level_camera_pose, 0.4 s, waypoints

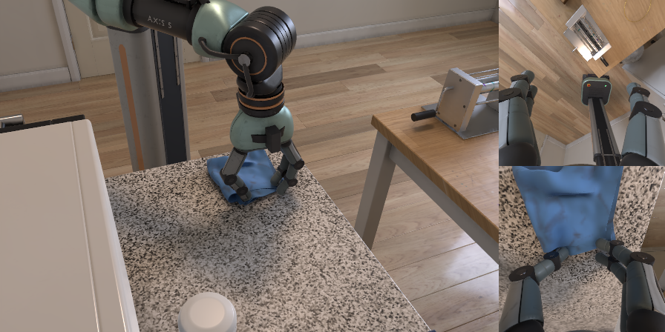R 30 454 514, 5 100 3, 92 -6 39, 38, tips 0 -28 145, 12 27 146, -12 27 146. L 541 183 1030, 0 100 0, -41 0 -91, 126, tips 0 75 145, 12 -74 147, -12 -74 147. Camera 474, 1 63 78, 100 -2 0
R507613379505600503592494539038t500500500i500500500m500500500 L635546508500600500459500409126t500500500i500500500m500500500

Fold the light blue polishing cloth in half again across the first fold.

R508614379504600503592495538050t500492501i500506500m500504500 L635546507
